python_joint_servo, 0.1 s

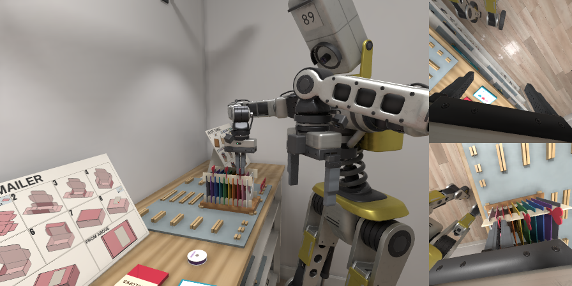R joints 80 61 -85 137 -97 91 22, 303 -198 169, 1 0 -100, 81 -59 1, 5. L joints 81 66 -66 132 -82 104 -114, 320 240 252, 0 0 -100, 0 100 0, 110. Torso joints 469. Base. Camera 639 680 441, -26 -95 -17, -96 27 -2
right.servo_j([1.396, 1.058, -1.487, 2.384, -1.686, 1.585, 0.376])
right.gripper.move(0.005)
left.servo_j([1.410, 1.151, -1.153, 2.298, -1.439, 1.815, -1.992])
left.gripper.move(0.110)
torso.move(0.469)
base.move(0.000, 0.000, 0.000)

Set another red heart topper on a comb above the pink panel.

right.servo_j([1.395, 1.060, -1.487, 2.387, -1.689, 1.583, 0.377])
right.gripper.move(0.018)
